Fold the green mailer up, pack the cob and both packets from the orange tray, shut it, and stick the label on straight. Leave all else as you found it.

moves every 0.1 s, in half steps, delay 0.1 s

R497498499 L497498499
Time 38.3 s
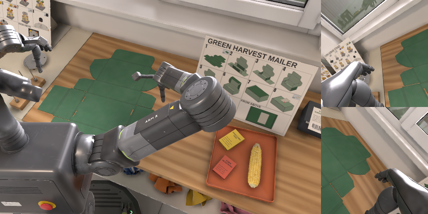C556 R499713417500600500503500600096t515488623i521606624m504606625r487607622l472604602e524621332 L379690439500600500498500400096t515512623i521394624m504394625r487393622l472396602e310679401

R497490499e509506495 L497490497
R499476496502500499500e526514483 L499476496502500499500e511496496
R499458496e535512478 L500458494e518490492
R499446496e536506480 L500446494e520478491
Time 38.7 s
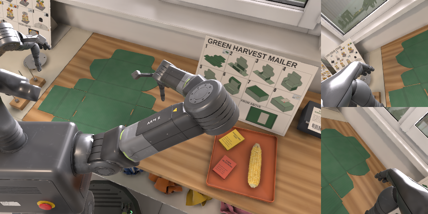C556 R499711417500600501503499600096t515488623i521606624m504606625r487607622l472604602e526622330 L379688439500600500498500400096t515512623i521394624m504394625r487393622l472396602e311678401

R499442496e529502485 L497444497e520470491
R499450498e522496491 L497452499e516472491
R498458501e518490496 L498458501e513472488
R498458501e516488497 L498458501e513470488
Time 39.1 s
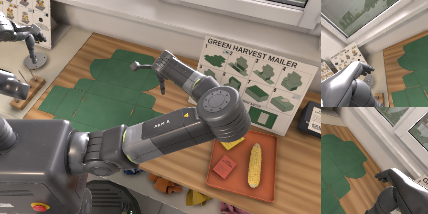C556 R499699416500600501503499600096t515488623i521606624m504606625r487607622l472604602e532622327 L379676438500600501498501400096t515512623i521394624m504394625r487393622l472396602e315673399

R497456499e514486498 L496458501e513472489
R497462499e513488500 L497466499e515478489
R497476499500500500500e510490505 L497478499500500500500e513488488
Re508500504 L498494501e512502492
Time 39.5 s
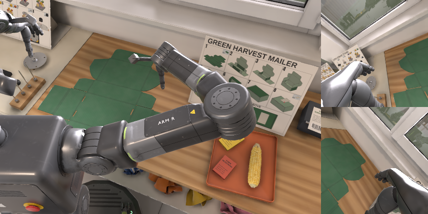C556 R499691417500600501503499600096t515488623i521606624m504606625r487607622l472604602e535620326 L379668438500600501497501400096t515512623i521394624m504394625r487393622l472396602e317667396

R498498501 Le508508499
hold
R497496499500500500500 L497494499500500500500
hold
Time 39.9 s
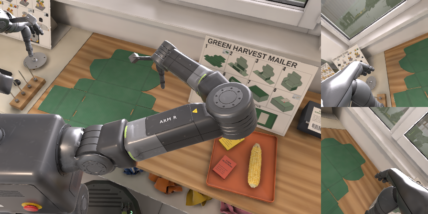C556 R499691417500600501503499600096t515488623i521606624m504606625r487607622l472604602e536620327 L379668439500600500498500400096t515512623i521394624m504394625r487393622l472396602e319668395

R497496497 B499499498
B493495487
B484489470
B474482453
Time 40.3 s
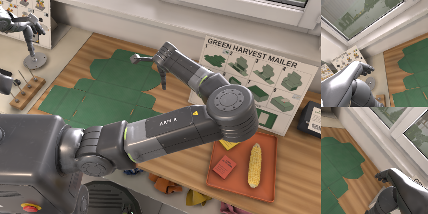C556 R502691413500600500505500600096t515488623i521606624m504606625r487607622l472604602e537620324 L382668439500600500495500400096t515512623i521394624m504394625r487393622l472396602e321667395

B467478442
B463476437
B464477438
B470480446
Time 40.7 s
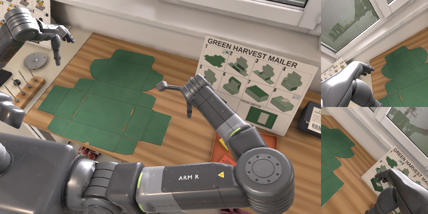C556 R527691379500600501522499598096t515488623i521606624m504606625r487607622l472604602e545620289 L414667424500600500478500402096t515512623i521394624m504394625r487393622l472396602e343667394

B477485458
B488492477
hold
hold
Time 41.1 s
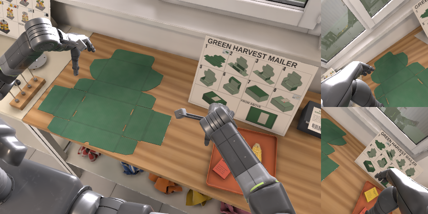C556 R538690357500600501532499595096t515488623i521606624m504606625r487607622l472604602e547619262 L430667414500600501468501405096t515512623i521394624m504394625r487393622l472396602e359667391

R500500507
hold
hold
hold
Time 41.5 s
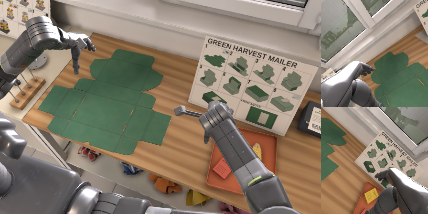C556 R538691359500600500532500595096t515488623i521606624m504606625r487607622l472604602e547620262 L429668415500600500468500405096t515512623i521394624m504394625r487393622l472396602e359667391

hold
hold
hold
hold
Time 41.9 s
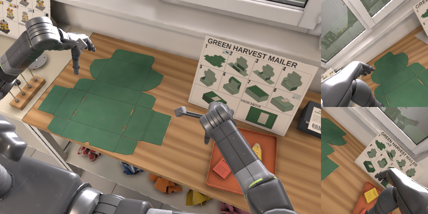C556 R538691359500600501532500595096t515488623i521606624m504606625r487607622l472604602e547620262 L429668415500600500468500405096t515512623i521394624m504394625r487393622l472396602e359667391

hold
R499498498
R501502494
R502510489498498501500e506524488
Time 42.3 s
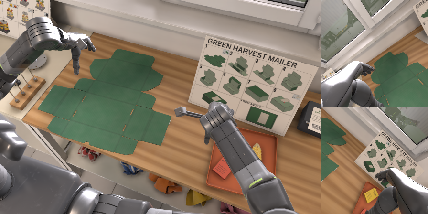C556 R538691359500600501532500595096t515488623i521606624m504606625r487607622l472604602e547620262 L430668415500600500468500405096t515512623i521394624m504394625r487393622l472396602e360667391

R504516485497494502500e509538482
R504524481497492502500e511556478
R499530481497490502500e511564478
R492538481495488503500e511572480
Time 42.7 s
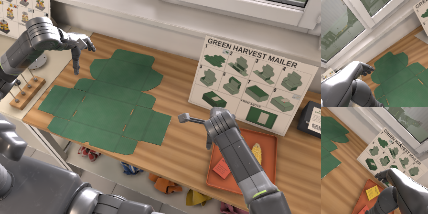C556 R539695355498600499528502596096t515488623i521606624m504606625r487607622l472604602e549627258 L430668415500600500468500405096t515512623i521394624m504394625r487393622l472396602e360667391

R483544483495484506500e509584484
R471550486496478508500e506600491
R458554492496472508500e501608497
R446556499497466509500e496612508
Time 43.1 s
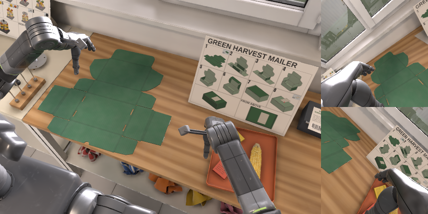C556 R535705352494600495514506599096t515488623i521606624m504606625r487607622l472604602e551645255 L429667415500600500468500405096t515512623i521394624m504394625r487393622l472396602e359667391

R428550508500460510500e489616520
R414546516501456509500
R402538524506452508500
R394530527508448509500e471602554
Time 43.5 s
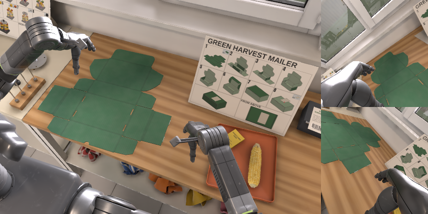C556 R519716355489599492484506598096t515488623i521606624m504606625r487607622l472604602e549669259 L430667415500600500468500405096t515512623i521394624m504394625r487393622l472396602e359667391

R388518528510446508500e465596563
R382508530513444505500e461586571
R386498528515446504500e460570572
R392494523517448503500e458558570
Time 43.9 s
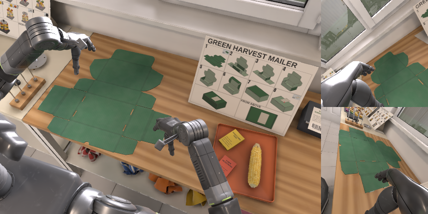C556 R496720362487599496446497584096t515488623i521606624m504606625r487607622l472604602e542689272 L430668415500600500468500405096t515512623i521394624m504394625r487393622l472396602e360667391

R402488519517452503500e459546564
R409484516518456502500e462538561
R421482513516462501500e464528554
R438484509513470501500e472520544
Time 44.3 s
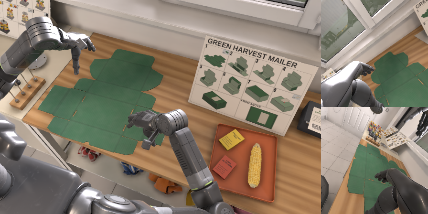C556 R476718367486599503421487560096t515488623i521606624m504606625r487607622l472604602e534700287 L429668415500600500468500405096t515512623i521394624m504394625r487393622l472396602e360667391

R455486505510478500500e480512531
R473492499507488500500e485510517
R487492499
R497496499500498500500
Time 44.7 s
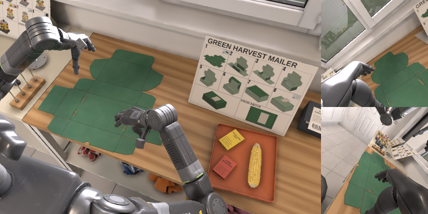C556 R468716369486599508414484548096t515488623i521606624m504606625r487607622l472604602e529703294 L429668415500600500468500405096t515512623i521394624m504394625r487393622l472396602e360667391

hold
R499500498500500500500
hold
Rm500497500
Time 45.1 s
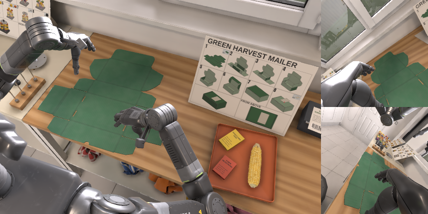C556 R468716369486599507413484547096t515488623i521606624m504606625r487607622l472604602e529703294 L429668415500600500468500405096t515512623i521394624m504394625r487393622l472396602e360667391

Ri498500500m500480498r500487501l500497502
Ri496500500m500453483r500460494l502476507
Ri495500500m502445459r502440468l506444494
Rm503462455r503450451l507440465
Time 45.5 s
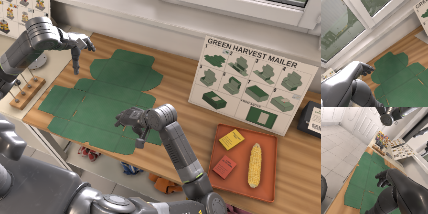C556 R468716369486599507413484547084t515488623i518605624m504569615r487576619l473588609e529703294 L429668415500600500468500405096t515512623i521394624m504394625r487393622l472396602e360667391

Ri498500500m502486469r503477455l504464454
Rl501492468
Rm500500496l500501486
Rr500500497 Lt500499500i500501500m500501500r500501500l500501500
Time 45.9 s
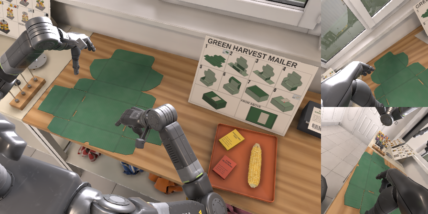C556 R468716369486599507413484547072t515488623i515605624m506544576r490540568l478539564e529703294 L429668415500600500468500405096t515512623i521394624m504394625r487393622l472396602e360667391

Rl501500497 L497512495500512500500t500494501i500506501m500507500r500507500l500505503e481504496
L494532492500526500500t500489501i500511501m500512500r500512500l500508504e453508491
L492546491500534500500t500486501i500514501m500512500r500512500e444518485
L490546492502538499500t500494500i500505500m500505500r500505500l501507503
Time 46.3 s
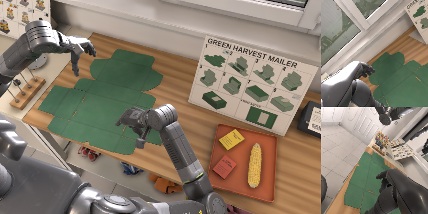C556 R468716369486599507413484547072t515488623i515606624m506544575r490540566l479539560e529703294 L429672414500600500457500410085t515503624i521404626m504403625r488403622l472402606e355668390

L490546492500538500500t500495500i500504500m500505500r500505500l501505502
L490544492499538498500t500495500m500502500r500504500l500504502
L490542492499538498500t500499500i500499500m500501500r500501500
L490542492500538500500t500497500i500501500m500501500r500501500
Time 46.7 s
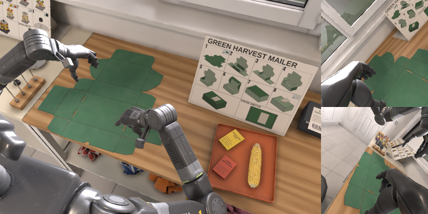C556 R468716369486599507413484547072t515488623i515606624m506544575r490540566l479539560e529703294 L427682413500600500434500425071t515495624i521410626m504409625r488409622l472408608e346674386

L492542491500538500500t500501500m500502500r500501500
L492542491502538499500e477532477
L491542494502538499500
L494544495499538498500
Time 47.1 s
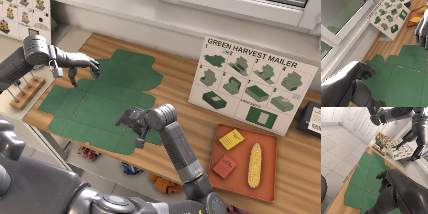C556 R468716369486599507413484547072t515488623i515606624m506544575r490540566l479539560e529703294 L425692412500600501415500447070t515496624i521410626m504410625r488410622l472409608e339679382

L495542493500538500500
L494542492500538500500
L493542493500536500500
L491544494500536500500
